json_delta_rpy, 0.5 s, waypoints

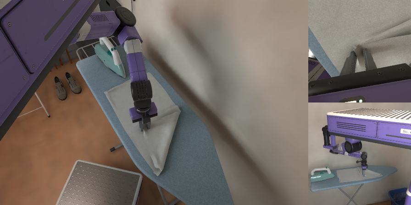R 347 -306 894, 0 -1 -100, 54 -84 1, 23. Camera -186 -484 1814, 59 15 -79, 23 -97 -1

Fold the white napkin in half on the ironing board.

{"arm": {"position": {"x": 1.8, "y": -3.0, "z": 0.0}, "rotation": {"roll": 0.3, "pitch": -0.3, "yaw": -0.5}, "grip": 0.05}}
